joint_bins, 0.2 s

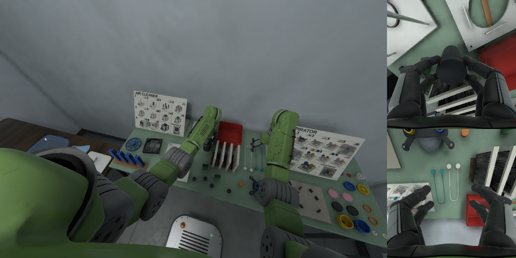R joints 6 14 40 55 125 141 30, 579 -247 209, 0 0 -100, 0 100 0, 78, tips 18 -47 146, 18 47 147, -18 47 147, -18 -47 147. L joints -15 27 22 47 140 118 -55, 600 60 137, 0 0 -100, 86 -50 0, 39, tips 19 27 146, 18 -28 146, -18 -27 146, -18 27 146. Torso joints 841. Base. Head 16 52. Camera 108 20 881, 59 17 -79, 27 -96 0

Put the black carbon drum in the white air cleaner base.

128 127 129 128 128 128 128 158 128 128 128 128 128 128 128 128 128 128 128 128 129 109 151 141 111 156 110 50 128 128 128 128 128 128 128 128 128 128 128 128 128 128 128 128 128 128
